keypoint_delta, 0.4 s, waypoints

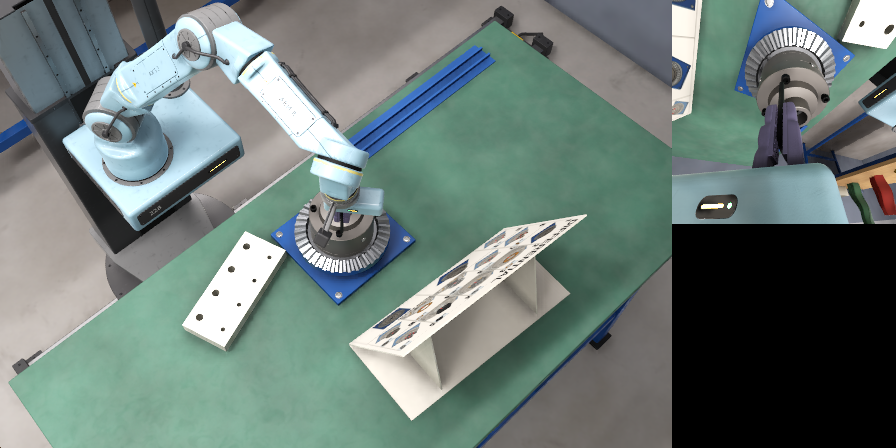R -40 1254 727, -3 100 5, -99 -3 12, 5. Base. Camera 1453, -3 87 49, 100 4 0

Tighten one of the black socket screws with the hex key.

R500499504488500507505500479
